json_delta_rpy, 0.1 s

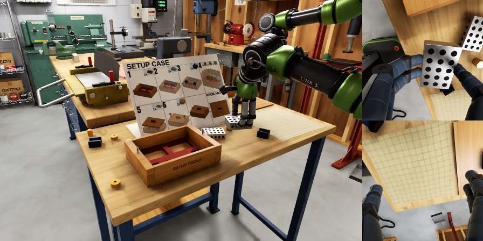R 628 20 162, 0 0 -100, 100 0 0, 126, tips 0 -75 146, 12 74 147, -12 74 147. L 440 301 115, 2 0 -100, 98 -21 2, 45, tips 0 56 144, 12 -6 144, -12 -6 144. Base. Camera -117 721 427, 85 -33 -41, -36 -93 0

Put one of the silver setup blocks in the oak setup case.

{"left": {"position": {"x": 9.3, "y": 25.4, "z": 4.8}, "rotation": {"roll": -0.1, "pitch": -0.5, "yaw": 2.7}, "grip": 0.24}}
